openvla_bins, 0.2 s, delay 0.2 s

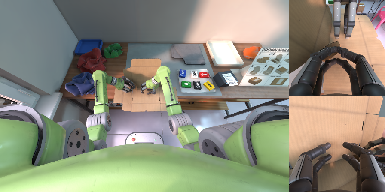R 12 -41 807, -42 41 81, -91 -16 -39, 29, tips 18 -22 146, 18 23 147, -18 22 146, -18 -23 146. L -93 -63 795, 77 25 59, 3 91 -42, 0, tips 18 4 145, 18 -4 146, -18 -5 146, -18 4 146. Base. Head 0 64. Camera 733, 0 -44 -90

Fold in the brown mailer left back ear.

128 128 128 128 128 128 84 128 128 128 128 128 128 128 128 128 128 128 128 131 128 128 128 128 128 0 128 128 128 128 128 128 128 128 128 128 128 128 128 128 128 128 128
